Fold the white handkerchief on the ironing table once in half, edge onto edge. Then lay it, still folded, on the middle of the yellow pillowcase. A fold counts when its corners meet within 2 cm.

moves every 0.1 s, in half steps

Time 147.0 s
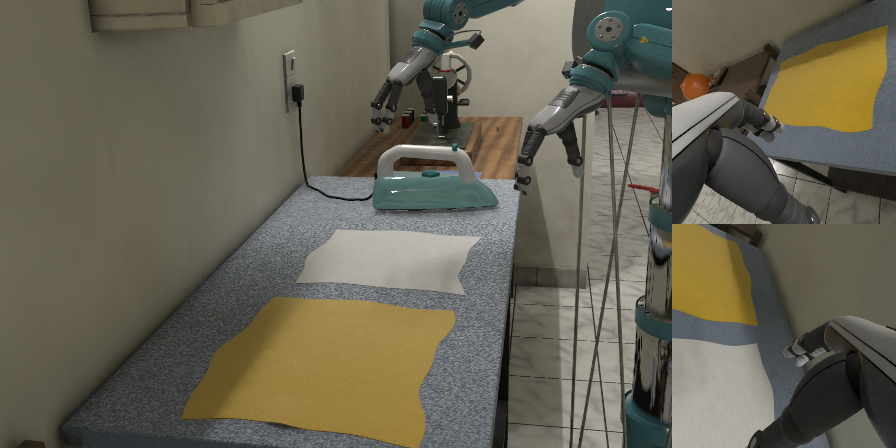C518 R529587644500600500415500447096t515488623i521606624m504606625e604522702 L577594563500600500585500553096t515512623i521394624m504394625e655553530

hold
R496498499t500506501i500494501m500494500 L498498502500504500500t500494501i500506501m500506500
R491494495500498500500t500511501i500489501m500488500 L495494507500512500500t500489501i500511501m500512500
R485492492500496500500t500511501i500488501m500488500 L489490511500518500500t500489501i500512501m500512500
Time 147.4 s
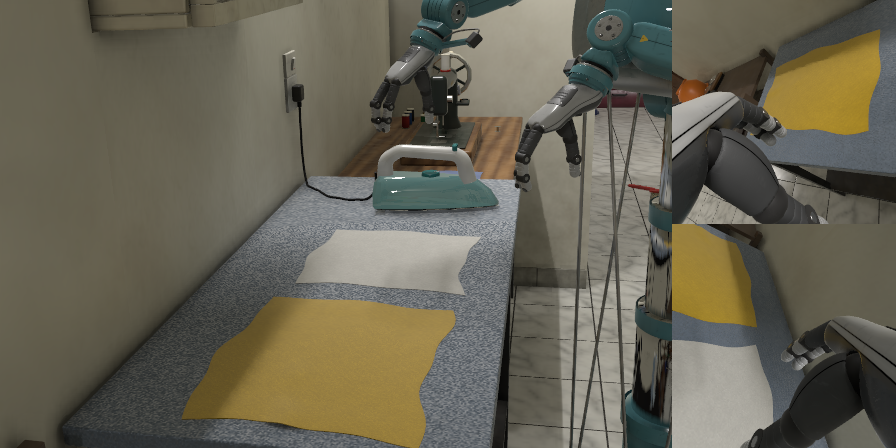C518 R528586643500600500416500446085t515496624i521596626m504597625e603522702 L577593564500600500587500548085t515504624i521404626m504403625e655553529

R483490490500494500500t500512500i500489500m500488500 L487488512500520500500t500488500i500511500m500512500
R482488488500494500500t500512500i500489500m500488500 L486486514500522500500t500488500i500511500m500512500
R480486488500494500500t500512500i500490500m500488500 L486484516498524500500t500488500i500510500m500512500
R478486489500494500500t500501500i500501500m500499500 L484482518498526500500t500499500i500499500m500501500
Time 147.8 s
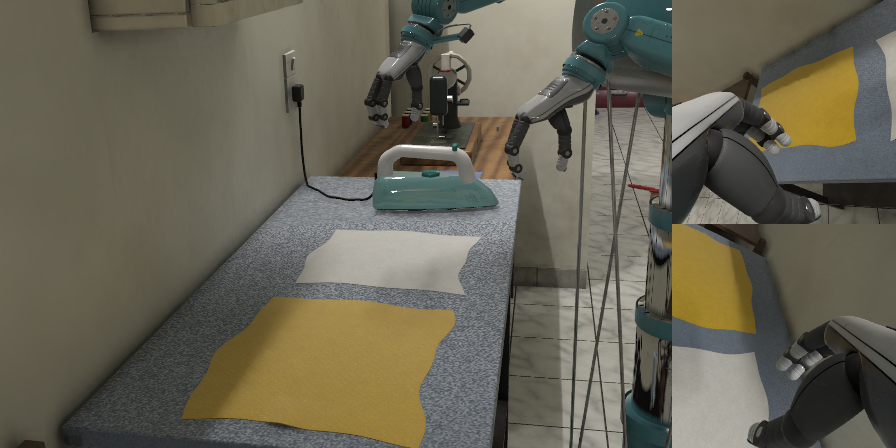C518 R524583641500600500418500442058t515510625i521583626m504583625e597520702 L574590567500600499594500533058t515490625i521417626m504417625e652552527

R476486487500494500500t500508500i500496500m500498500 L482482518500528500500t500492500i500504500m500502500
R476486485500492500500t500501500i500497500m500497500 L483482520500530500500t500499500i500503500m500503500
R476486485500492500500t500504500m500495500 L483482520500530502500t500496500m500505500
R474484485500492500500t500501500m500499500 L480480519500532502500t500499500m500501500
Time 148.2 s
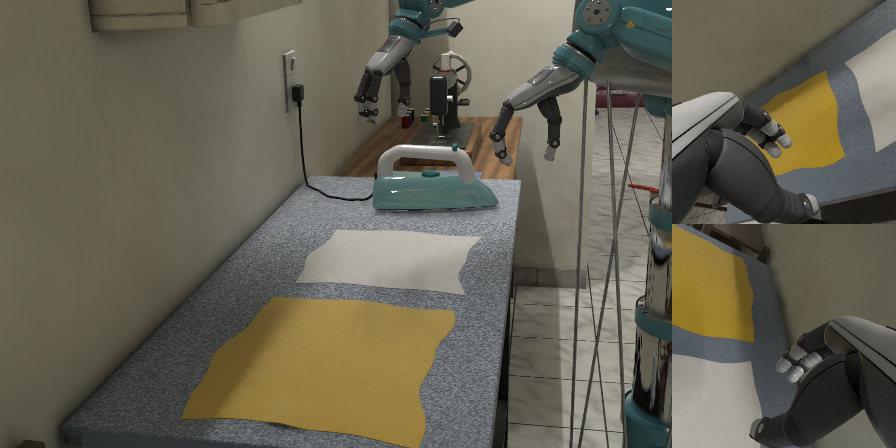C518 R519580638500600500422500438053t515513625i521581626m504580625e590519702 L570586571499600499599501511053t515487625i521419626m504420625e647550524

R472482486500492500500t501512498i500492499m500497499 L478480519500532500500t500488498i500508499m500503499e467484478
R472482484500492500500t500501500i500497500m500498500 L479480521500534500500t500499500i500503500m500502500
R472482484500492500500t500506499i500495499m500496499 L479478521500534500500t500494499i500505499m500504499
R472482484500492500500t499496500i500502500m500499500 L479478523500536500500t500504500i500498500m500501500
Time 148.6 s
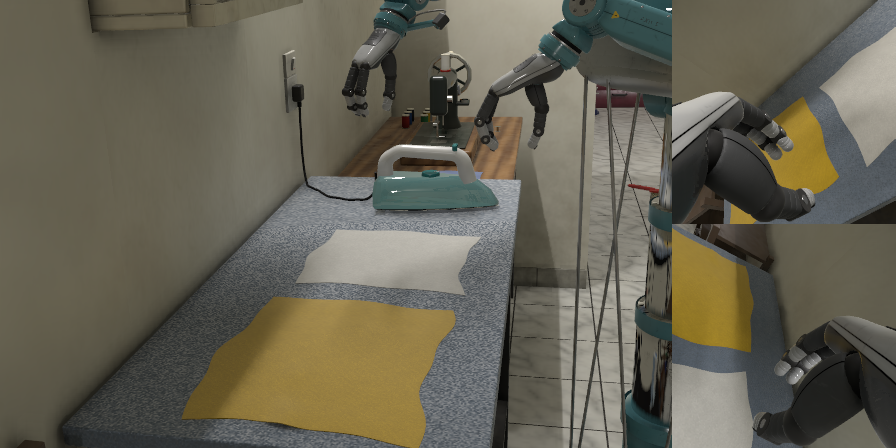C518 R513576634500600501426501433042t515519624i521576625m504577625e582516701 L565581575499600498599501486043t515481624i521424625m504423625e640547520

R470482484498492500500t500497500 L477476523500536500500t500503500
R470482484498490500500 L477476523500536500500
R468482484500490500500 L477476523500536500500
R470482484500492500500 L479478523500536500500
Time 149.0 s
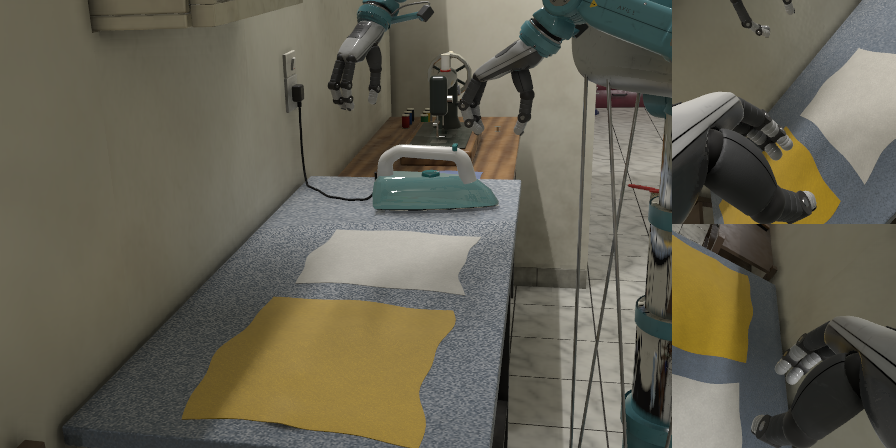C518 R507573631500600500430500429047t515516624i521578625m504578625e574514699 L561577580498600498593501462047t515484624i521422625m504422625e632542518

R471482482500492500500 L481476525500538502500
R471482482500490500500 L481476525500538502500
R469482482500490500500 L479476523500536500500
R469482482498492500500 L477476521500536500500e453460494
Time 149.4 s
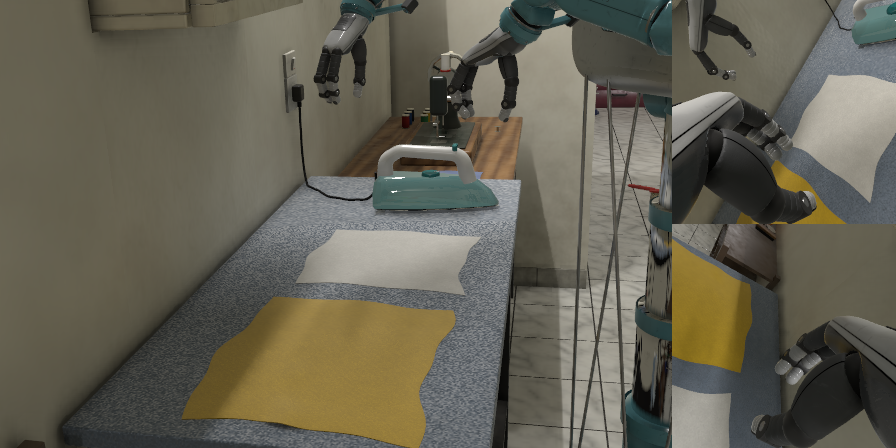C518 R500569626501600500436501424047t515516624i521578625m504578625e567513695 L555571586497600498577501436047t515484624i521422625m504422625e624536518

R471482482498492500500 L479478523500536500500e448450491
R472482484500492500500 L481478523500534500500e451446492
R472482484500492500500 L481478523500534500500e453444498
R472484484500492500500 L480480519500532500500e456446502
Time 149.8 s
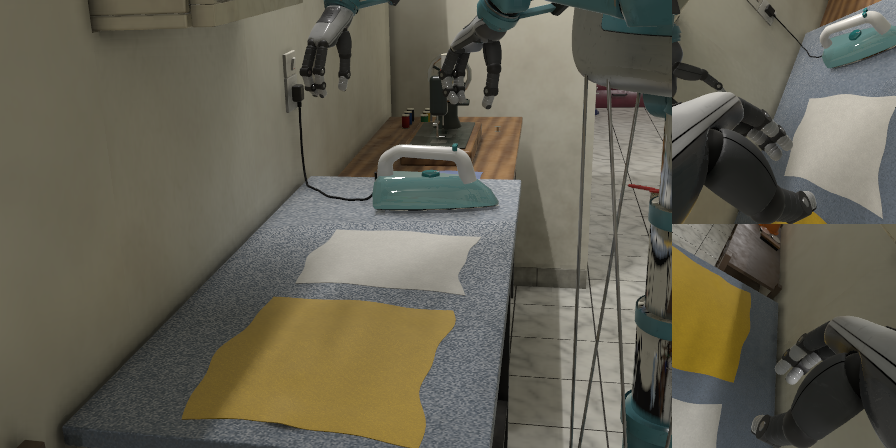C518 R494565623501600500440500420047t515516624i521578625m504578625e562515690 L551566590496600498557501418047t515484624i521422625m504422625e613525516

R472484484500492502500 L480480519500532500500e461448507
R474484483500492500500 L480480519500530500500e463450513
R476486485500494500500 L480480519500530500500e466452519
R476488487500494500500 L482482518500528500500e471456524
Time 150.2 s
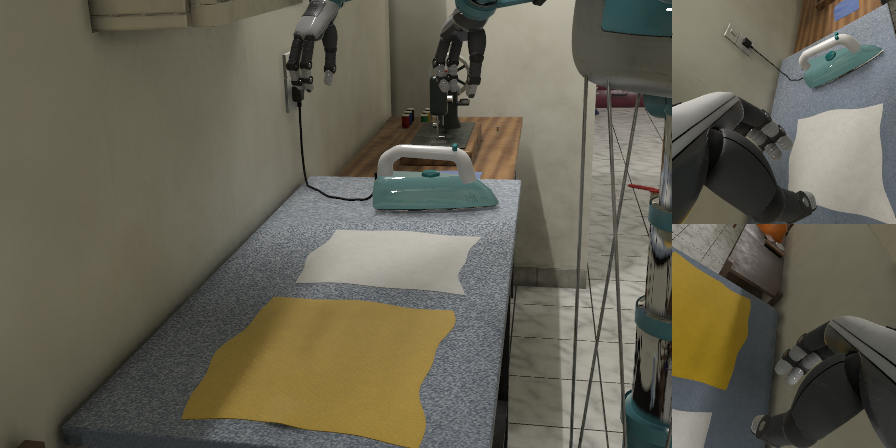C518 R488562619501600500445500417047t515516624i521578625m504578625e557516684 L547562594496600499537500407047t515484624i521422625m504422625e605514519

R478488487500494500500 L482482518500526500500e475460525
R478488489500494502500 L484484516498524502500
R480490488500494500500 L488486514498522502500
R483488490500494500500 L488488514500520500500
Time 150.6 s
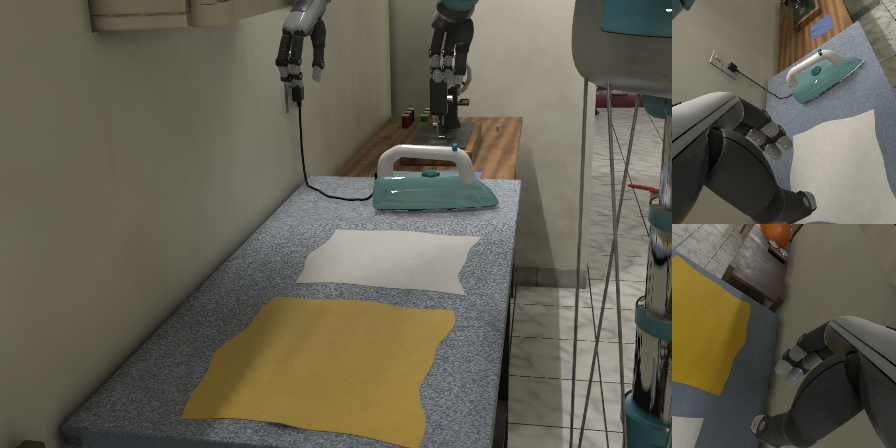C518 R483559617501600500449501414047t515516624i521578625m504578625e553517679 L543559598495600499520500402047t515484624i521422625m504422625e600508525

R485488492 L489490511500518500500
R491494493500498500500 L493494507500514500500
L496496503
R498500498500498500500
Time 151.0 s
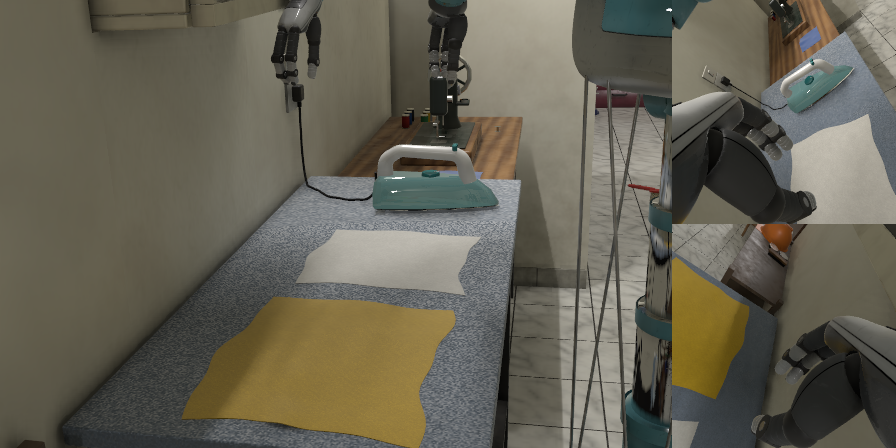C518 R482558616500600500450500413047t515516624i521578625m504578625e551517676 L542558599495600499512500401047t515484624i521422625m504422625e599506530

R498500500
hold
hold
R498502502500500498500 L500504500
R498508502 L500510500
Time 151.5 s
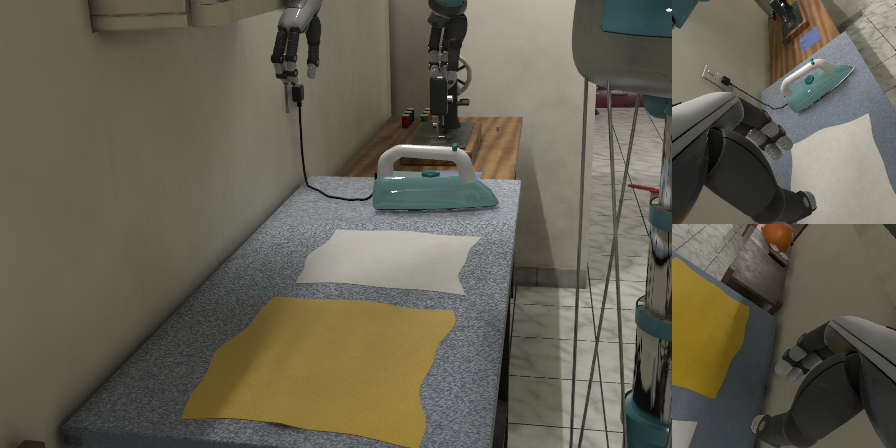C518 R482558616499600500450500413047t515516624i521578625m504578625e551517677 L542558599495600499512500401047t515484624i521422625m504422625e599506530

R500518502e500516498 L498516498e503524504
R500528500e500528498 L498524500e503538504
R498534500e498536498 L498532500e503546504
R498536498e498538500 L500538500e503550504
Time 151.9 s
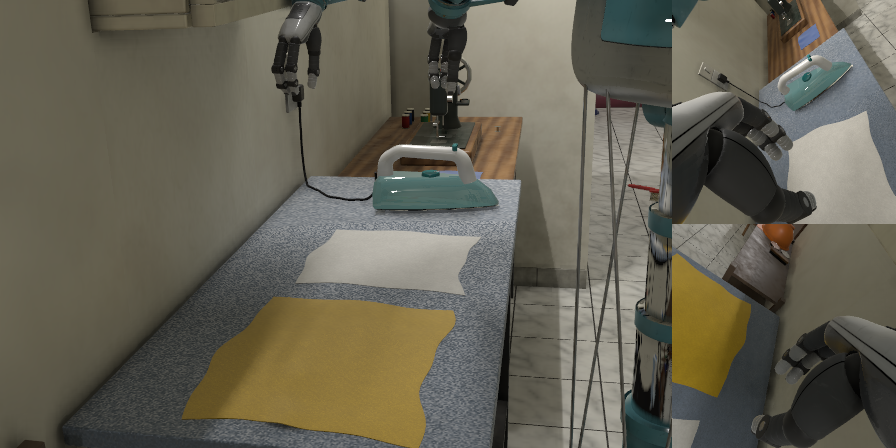C518 R482563616500600500450500413047t515516624i521578625m504578625e551522676 L542563599495600499513500401047t515484624i521422625m504422625e600513531

R500546500e500544498 L500544500e503554506
R500552500e502546498 L498552500e505556507
R500550500e500544498 L500548500e503552506
R500542500e498542500 L500542500e500548502
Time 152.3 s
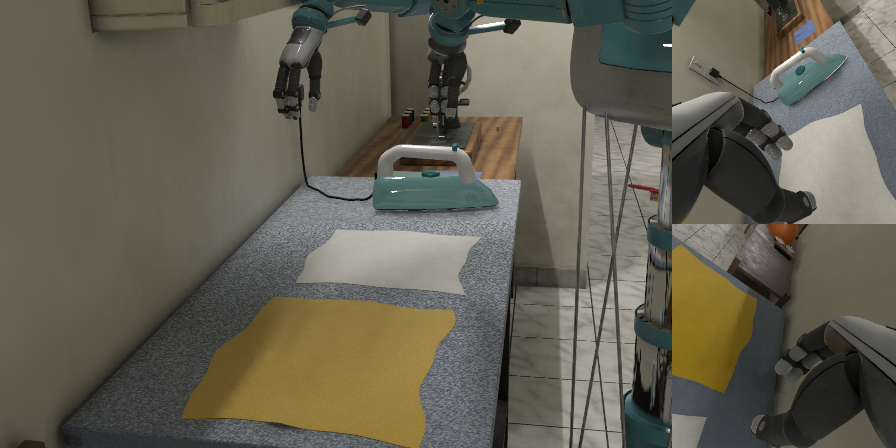C518 R482574616500600500450500413047t515516624i521578625m504578625e551531676 L542574599495600499512500401047t515484624i521422625m504422625e601525532

R502542500e498542500 L500542500e500548502
R500540500e498540502 L500540500e500546502
R500540500e498540500 L500540502e500544500
R500538500e498540500 L500538500e498544500
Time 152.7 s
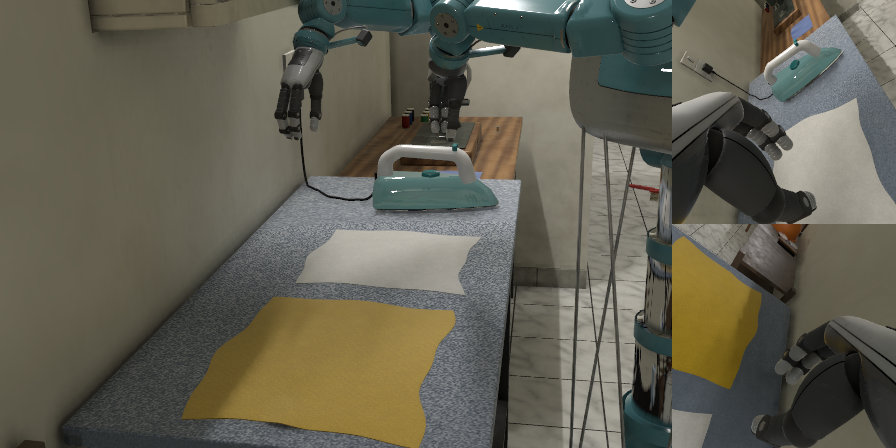C518 R482583616500600500450500413047t515516624i521578625m504578625e551540676 L542582599495600499513500401047t515484624i521422625m504422625e601535532

R500542500e498540500 L500540500e500546500
R500540500e498540502 L500540500e500546500
R500540500e498540502 L500540500e498546500
R500538500e498540502 L500538500e498546498
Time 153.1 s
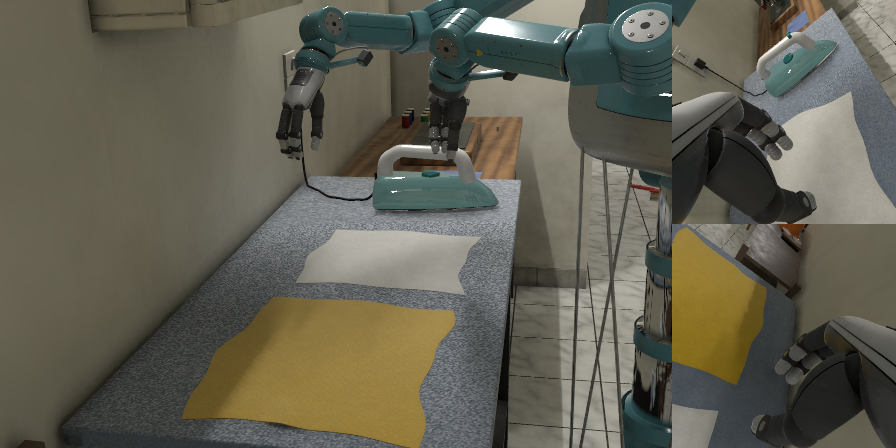C518 R482591616500600500450500413047t515516624i521578625m504578625e551549677 L542591599495600499512500401047t515484624i521422625m504422625e601545532

R500542500e498542500 L500542500e498548500
R500542500e498542500 L500542500e498546500
R500540500e498540502 L500540500e498544498
R500538500e498538502 L500538500e498544498
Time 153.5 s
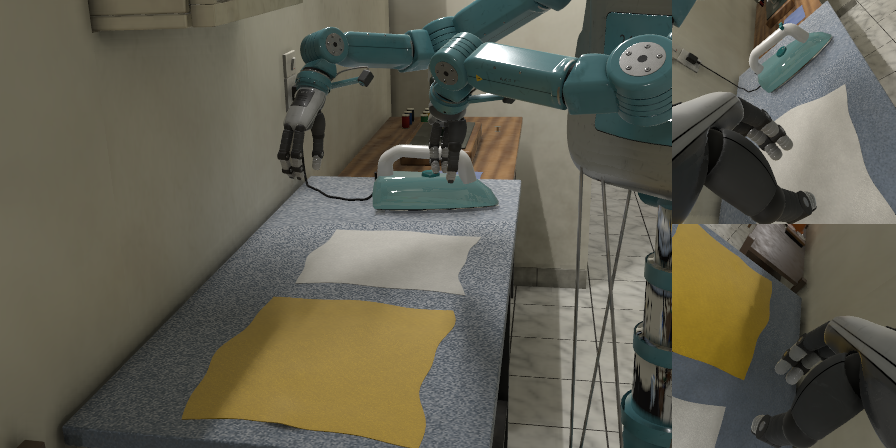C518 R482600616500600500450500413047t515516624i521578625m504578625e551558677 L542600599495600499512500401047t515484624i521422625m504422625e600555532

R500538500e498538502 L500540500e498546498
R500538500e496538503 L500540500e498546498
R500540500e496538503 L500538500e496546499
R500542500e498540502 L500540500e496546499
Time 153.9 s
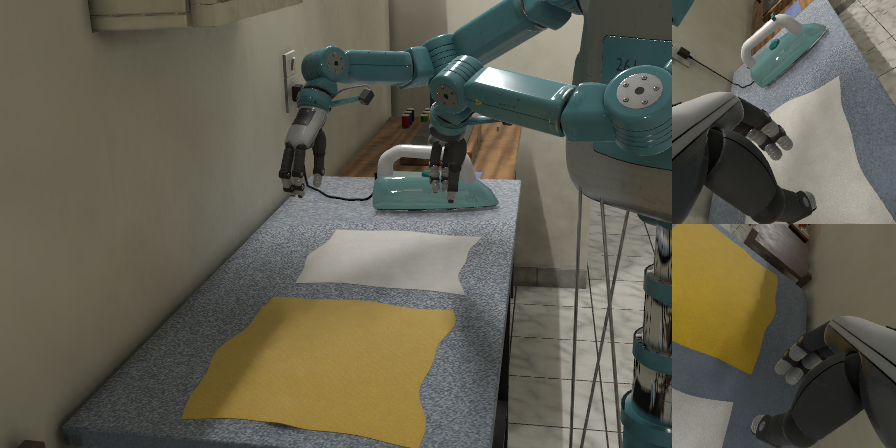C518 R482608616500600500450500413047t515516624i521578625m504578625e550566678 L542607599495600499513500401047t515484624i521422625m504422625e600565531

R500540500e498540502 L500540500e496546499
R500540500e496540503 L500540500e496546499
R500542500e496540503 L500542500e496548499
R500542500e496540503 L500542500e496548497
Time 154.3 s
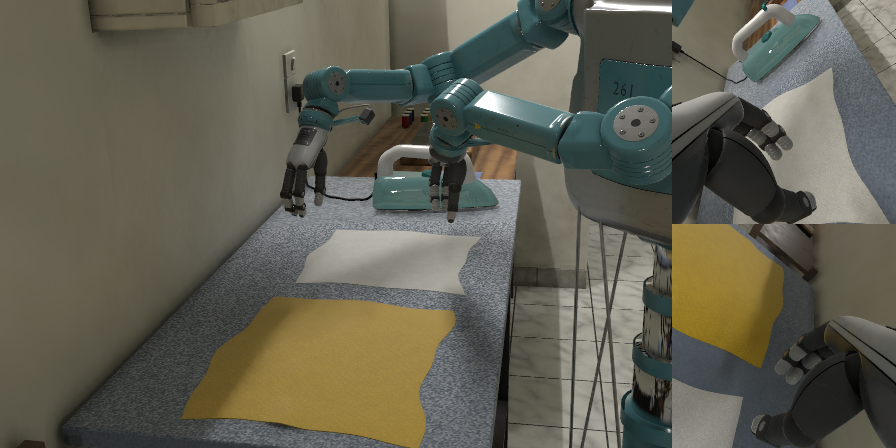C518 R482617616500600500450500413047t515516624i521578625m504578625e550574678 L542616599495600499513500401047t515484624i521422625m504422625e599575530

R500540500e496538503 L500540500e496548497
R500540500e496538503 L500540500e496548497
R500540500e496538503 L500540500e496548497
R500538500e496538503 L500538500e496548497
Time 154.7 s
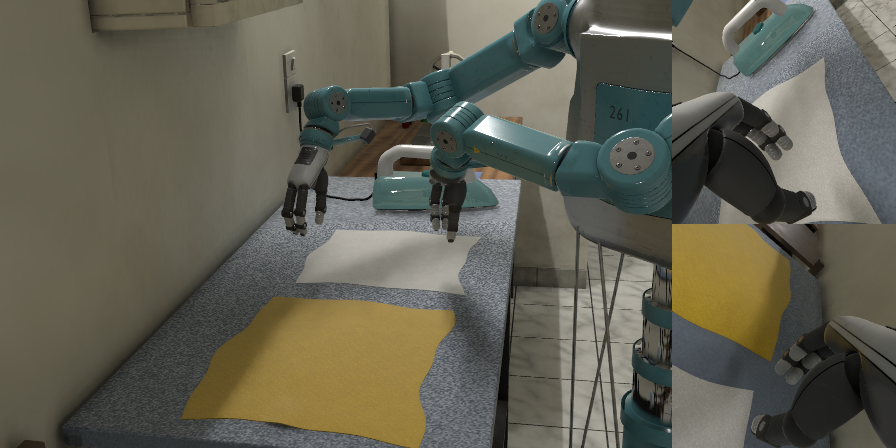C518 R482626616500600500450500413047t515516624i521578625m504578625e550583679 L542626599495600499513500401047t515484624i521422625m504422625e598585530

R500540500e496538503 L500540500e496550499
R500542500e497538504 L500542500e496550499
R500538500e497536504 L500538500e496548497
R500530500e495532507 L500530500e493546495
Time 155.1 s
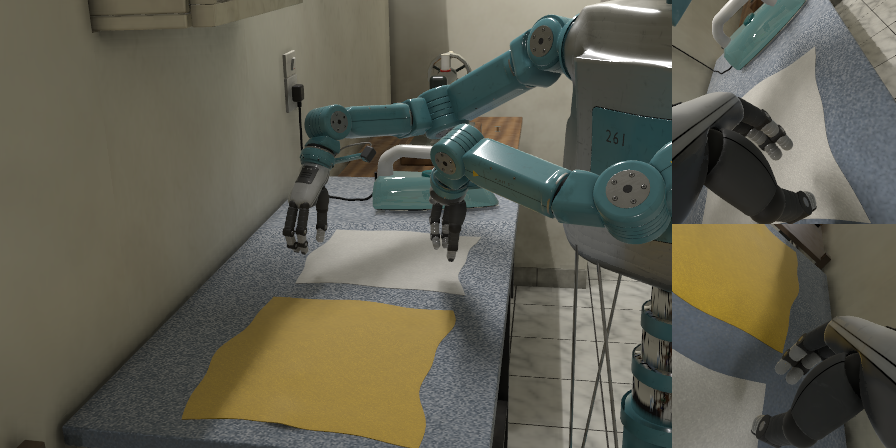C518 R482635616500600500450500413047t515516624i521578625m504578625e549591680 L542634599495600499512500401047t515484624i521422625m504422625e597596529

R500522500e495526507 L500522500e494540497
R500514502 L500516500
R500506502e500506502 Le500512502
hold
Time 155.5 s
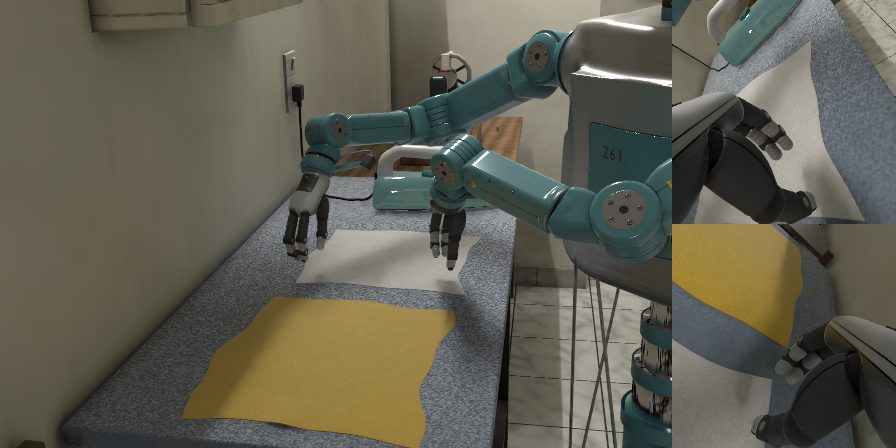C518 R482638616500600500450500413047t515516624i521578625m504578625e548594681 L542638599495600499513500401047t515484624i521422625m504422625e597602529

hold
hold
hold
R504510499 L502510500
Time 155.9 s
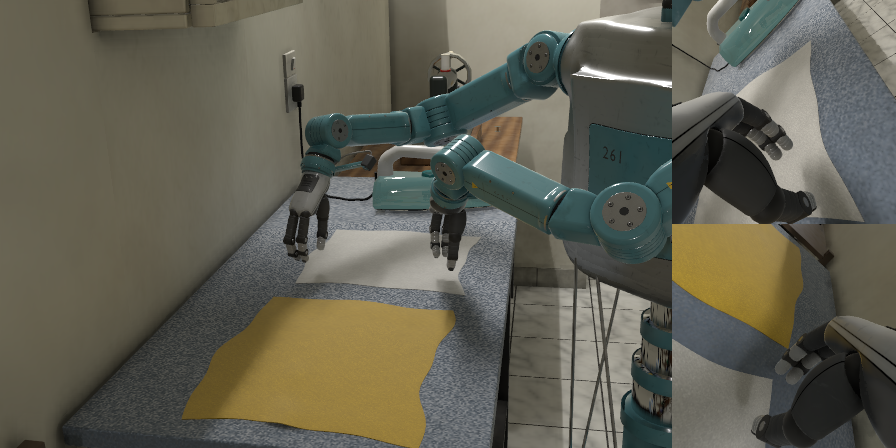C518 R482638616500600500450500413047t515516624i521578625m504578625e548595681 L542638599495600499513500401047t515484624i521422625m504422625e597602529

R506520499 L502520498e501502492
R508526499 L500526498
R508528499498500500500 L500528500e501500492
R506528499 L502528502502500500500
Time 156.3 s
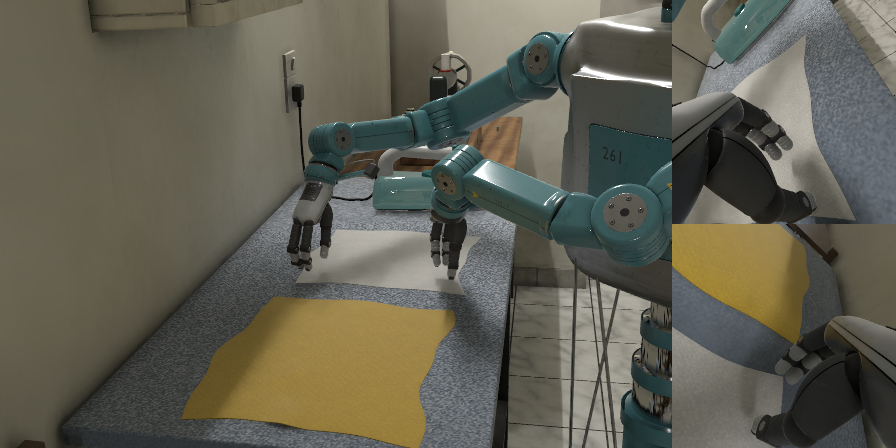C518 R483643616500600499450500413047t515516624i521578625m504578625e550596681 L542643599495600499512500401047t515484624i521422625m504422625e597602528

R504524499 L500524498e499500492
R502518500 L500518498
R500514500 L500512500e497494494
R500510500 L500510502
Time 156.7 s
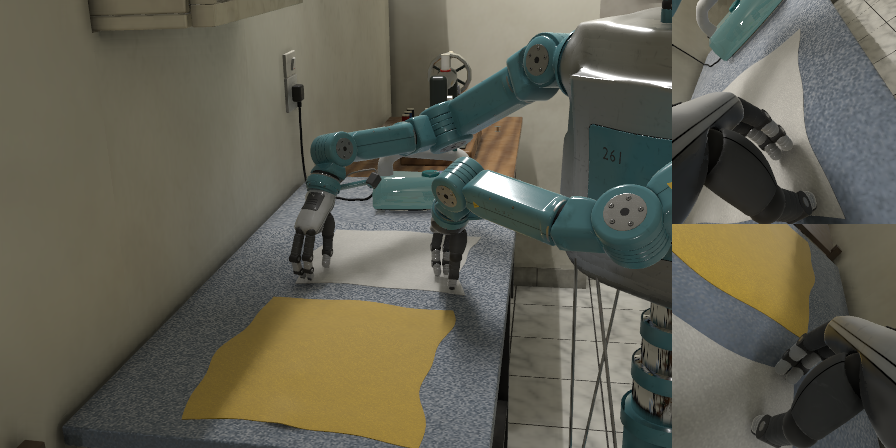C518 R484647616500600499450499413047t515516624i521578625m504578625e551598681 L542647599495600500512501401047t515484624i521422625m504422625e597602526

R500506500 L500508500e495492495
R500504500
R500506500 Le495492491
hold
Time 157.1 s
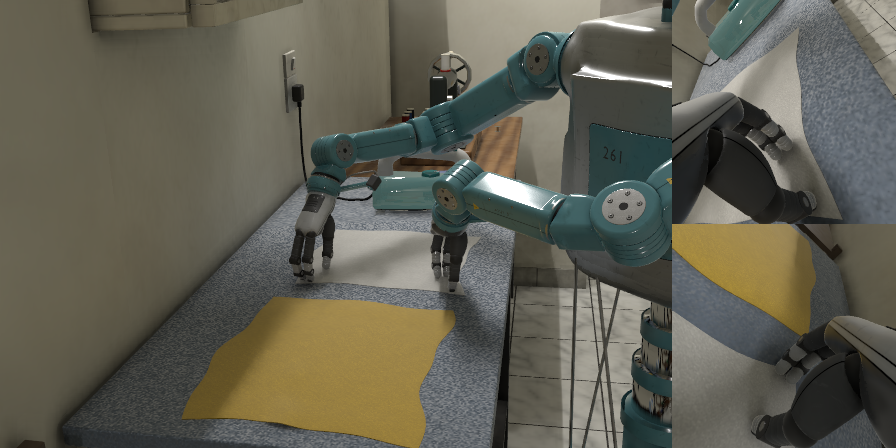C518 R484647616500600499450499413047t515515624i521578625m504578625e551598680 L542647599495600500513501401048t515484624i521421625m504422625e596601525

hold
Rt500500501
Rm500501501
Rt500503500i500497500m500498500 Lt500497500i500503500m500502500
Rt500505500i500495500m500495500 L498504500t500495500i500505500m500504500
Lm500504500e496490497
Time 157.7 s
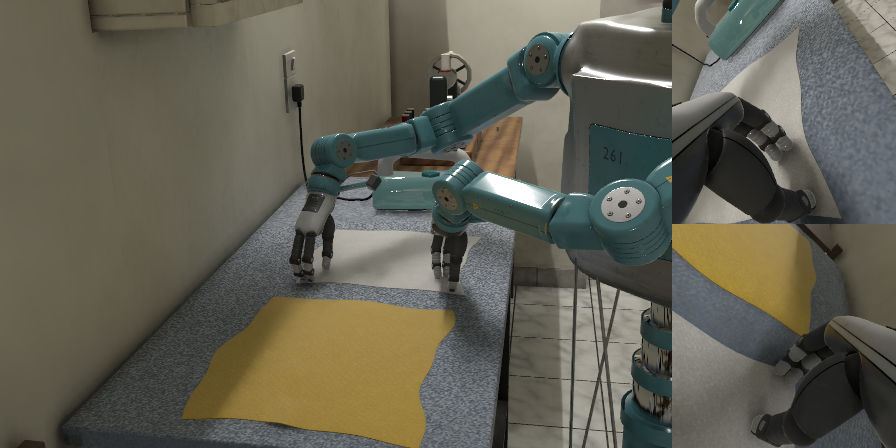C518 R484647616500600500450500413045t515516624i521576625m504576625e551598680 L542648599495600500513501401044t515482624i521422625m504424625e596600525

Rt500505500i500495500m500495500 L496504499t500496500i500505500m500504500
Rt500505500i500495500m500495500 Lt500496500i500505500m500504500e493488495
Ri500495500m500495500 L496504499m500504500
Rt500506500i500495500m500495500 Lt500496500i500505500m500504500e494488497
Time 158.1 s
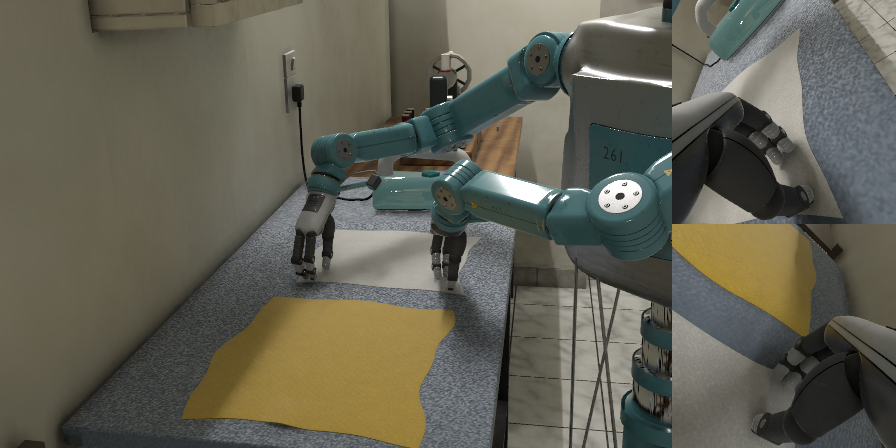C518 R484647616500600500450500413038t515517625i521570625m504570625e551598680 L542647599495600501513501401037t515479624i521425626m504429625e594598524

R502508498t500501500i500495500m500495500 L496506499i500506499m500504500
Ri500495500m500495500 Lt500496500m500504500e494488497
R502508498i500495500m500495500 L496506497t500496500i500506500m500504500
R502508500i500495500m500495500 L494504497i500499500m500504500
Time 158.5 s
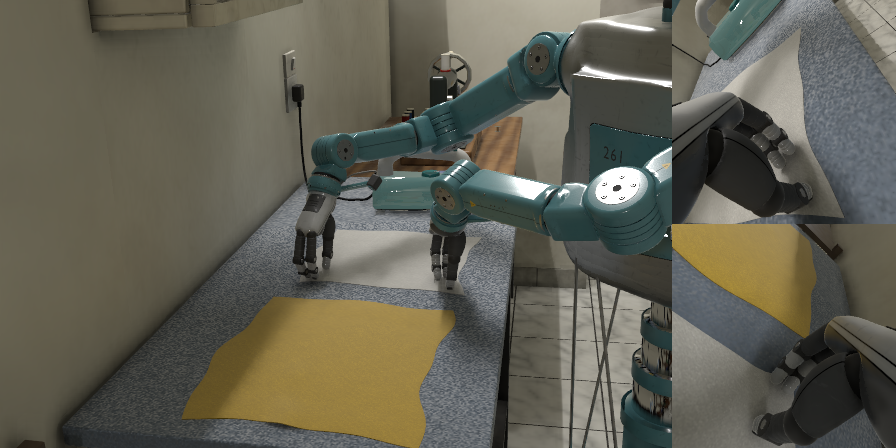C518 R484647615500600500450500413033t514516625i521564626m504564625e551598680 L542647599495600500513501401029t516476624i521428625m504434625e593596524

R504508499i500494500m500495500 Lt499496500m500504500
Ri500494500m500495500 L494506499t499496500m500504500
R504508499500500500500i500493500m500495500 Lt499496500m500504500
Ri500492499m500495500 L494506501t499495500m500504500
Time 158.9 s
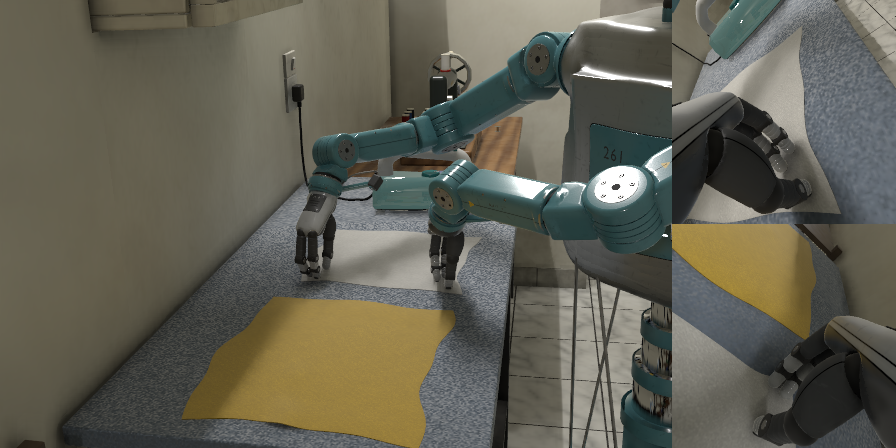C518 R484647615499600499450499413027t514516625i521560626m504557625e551598681 L541647599495600500513501401025t516473625i521427625m504439625e593595524

Ri500491499m500495500 Lm500504500
R502510502i500497499m500495500 Lt499499499m500504500
Rm500495500 L498506500m500504500
Rm500494500 Lm500504500
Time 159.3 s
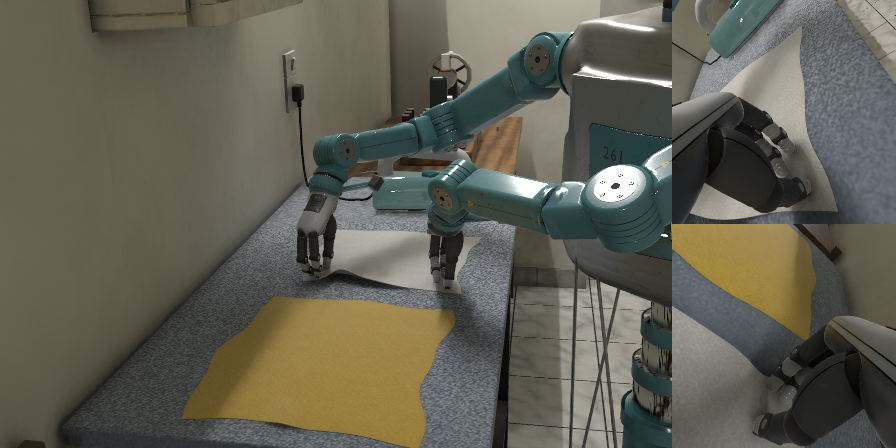C518 R485647615499600499450499413022t514517625i521556626m504552626e551598681 L541647599495600500513501401021t516472624i521427625m504444625e593595524

Rt501507499i500496499m500499499 Lt499500500m500504500
Rt502512498i500493498m500499498 Lt499501500m500505500
Rt502516498i499491497m500498498 Lm500505500
Lm500505500
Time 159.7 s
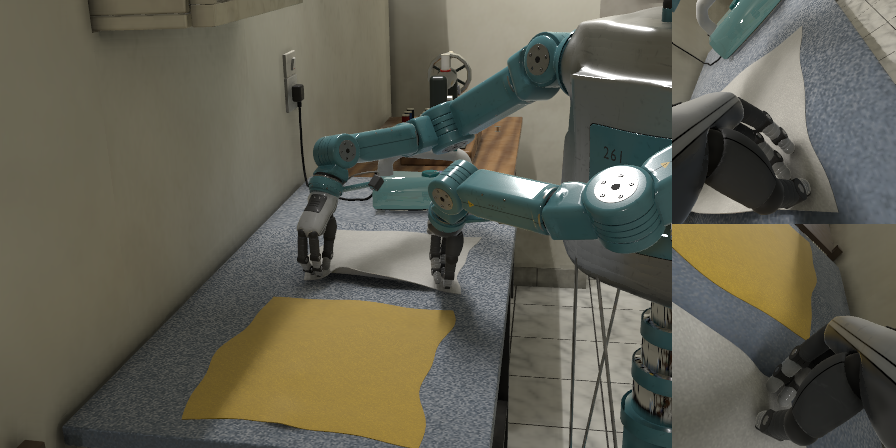C518 R485647615499600499450499413013t514522624i521551625m504549624e551598681 L541648599495600500513501401019t516472624i521427625m504450625e593595524

Ri499494498 Lt499498500i500501500m500500499
Rt501509499m500498500 Lt500493499i500503500m500500499
Rt501509498i500497500 Lt500490498i500505500m500501499
Rt501509498i500496500m500497500
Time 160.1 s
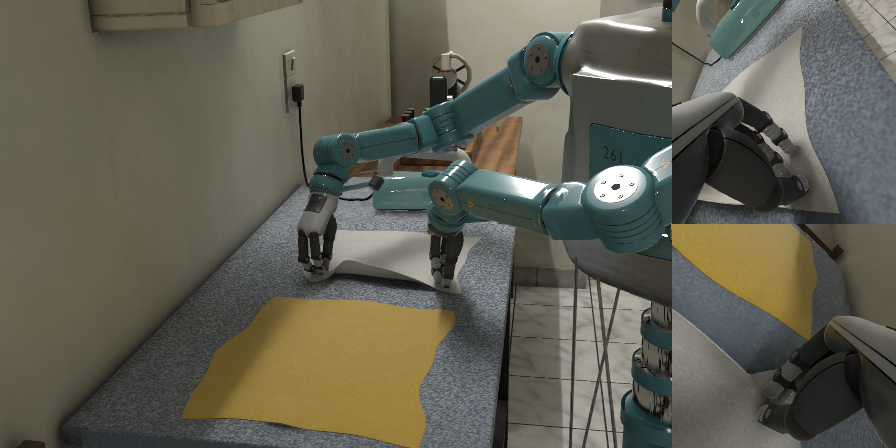C518 R485647615500600500450500413004t515528624i520547624m504546624e551598681 L541648599495600501513501401012t516467623i521428625m504452624e593595524

Rt501509498i500496499 Lt500494499i499506499m500502499
Rm500498500
Ri500498500 Li500505499m500502500
Rt501504500 Lt500498499i500505499m500502500
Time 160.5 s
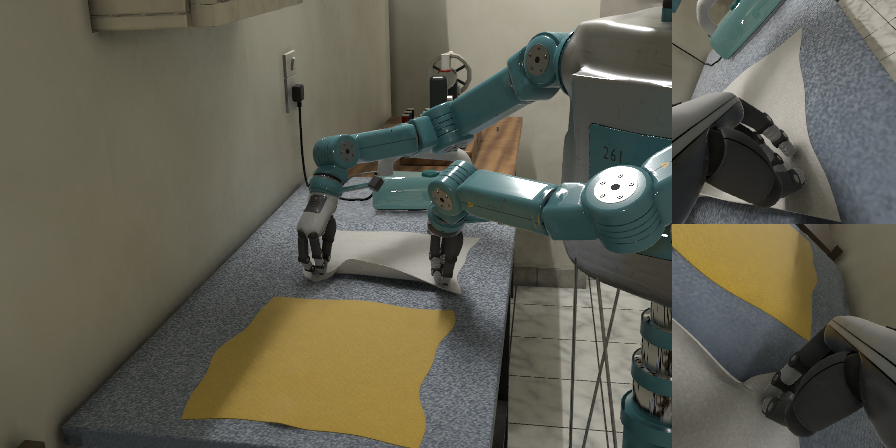C518 R485648615500600499450499413000t515534622i520543623m504544624e551598681 L541648599495600501513501401005t516462622i521431625m504453624e593596524

Ri500498499 Lt499505502i500500501m500499502
Rt501505499i500498499 Lt499502502i500503501m500500501
Lt499501502i500498501
Lt500497501i500498500
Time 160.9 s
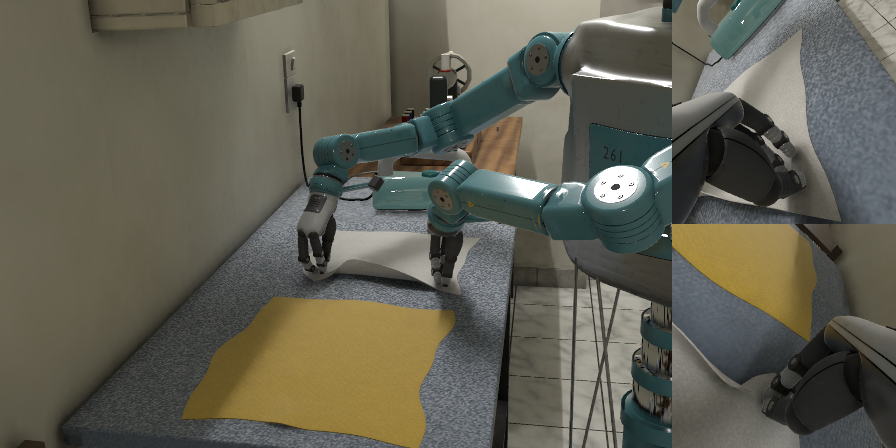C518 R485648615499600499450499413000t515534623i521542622m504544624e551598681 L541647599495600501513501401007t515464624i521432626m504454625e593595524

Rt501505499 Lt500495500
Lt500494500
Rt501510497i499496498m500498499 Lt500494500
Rt502519493i498491495m501495497 Lt500494499i500501500
